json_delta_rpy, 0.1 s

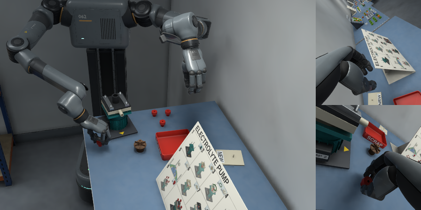R 586 44 49, -1 0 -100, 9 100 0, 19, tips 17 28 123, 25 63 124, 6 64 125, -13 40 62. L 655 397 366, -1 0 -100, -94 -34 1, 24, tips 17 -26 124, 25 -67 124, 6 -67 124, -13 -41 66. Base. Camera 1760 263 1066, -82 1 -58, 0 100 2

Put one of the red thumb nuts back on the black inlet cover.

{"right": {"position": {"x": 0.0, "y": -0.7, "z": 17.3}, "rotation": {"roll": 0.0, "pitch": -0.1, "yaw": 4.7}, "grip": 0.05, "ring": {"ring_x": 0.0, "ring_y": 0.0, "ring_z": -1.7}}}
